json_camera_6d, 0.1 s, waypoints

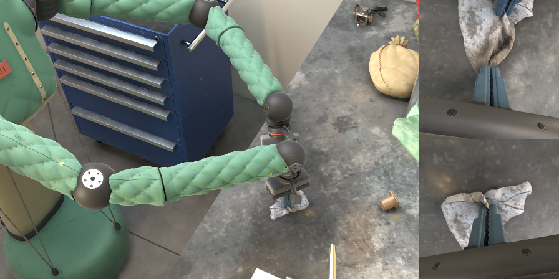R 222 183 1553, 7 67 74, -92 32 -20, 2. L 218 104 1620, 9 96 28, -100 9 2, 2. Camera 1310, -7 -66 -75
{"right": {"position": [0.222, 0.183, 1.553], "rotation": [0.375, 0.674, -0.637, -0.925, 0.322, -0.204], "gripper": 0.002}, "left": {"position": [0.218, 0.104, 1.620], "rotation": [0.005, 0.280, -0.960, -0.996, 0.087, 0.020], "gripper": 0.002}}

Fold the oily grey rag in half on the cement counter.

{"right": {"position": [0.222, 0.184, 1.554], "rotation": [0.373, 0.676, -0.636, -0.925, 0.323, -0.200], "gripper": 0.000}, "left": {"position": [0.221, 0.102, 1.619], "rotation": [0.003, 0.279, -0.960, -0.996, 0.082, 0.021], "gripper": 0.032}}
